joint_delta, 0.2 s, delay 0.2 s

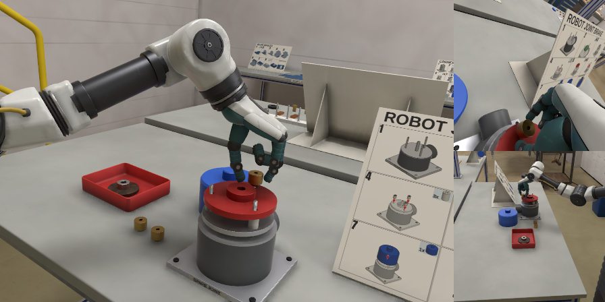R joints 53 38 59 10 -79 23, 565 -622 154, 0 0 -100, 70 -71 0, 18, tips 14 24 124, 15 70 125, 6 44 74, -10 41 65, -22 39 59. Torso joints 337. Base. Camera 80 -902 387, 77 54 -33, 60 -80 8

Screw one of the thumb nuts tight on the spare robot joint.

R490533511616518367501t500500500i500500500m500500500r500500500l501499500 B500500500
